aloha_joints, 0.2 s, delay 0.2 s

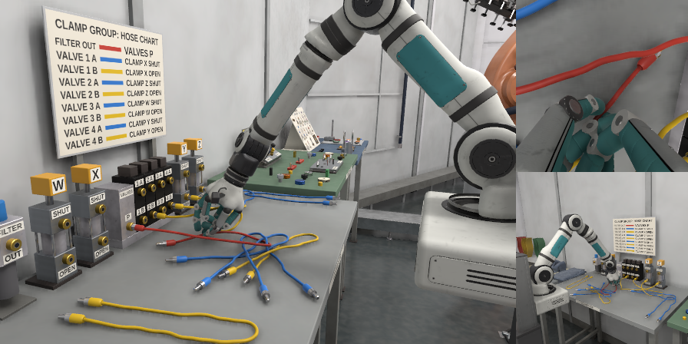R joints 6 34 109 50 20 -6, 667 4 26, 41 22 -88, 69 -71 14, 14, tips 0 -9 146, -20 7 93, 16 21 146, -1 10 146, 12 4 124. Torso joints 670. Base. Camera 159 806 393, 40 -89 -22, -91 -41 1
[0.103, 0.592, 1.903, 0.866, 0.348, -0.112, 0.09, 0.000, -0.009, 0.146, -0.020, 0.007, 0.093, 0.016, 0.021, 0.146, -0.001, 0.010, 0.146, 0.012, 0.004, 0.124, 0.670, 0.000, 0.000, 0.000]

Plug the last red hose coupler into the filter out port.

[0.108, 0.567, 1.911, 0.832, 0.363, -0.081, 0.00, 0.000, -0.004, 0.144, -0.020, 0.007, 0.094, 0.016, 0.021, 0.146, -0.003, 0.003, 0.144, 0.013, 0.004, 0.124, 0.670, 0.000, 0.000, 0.000]
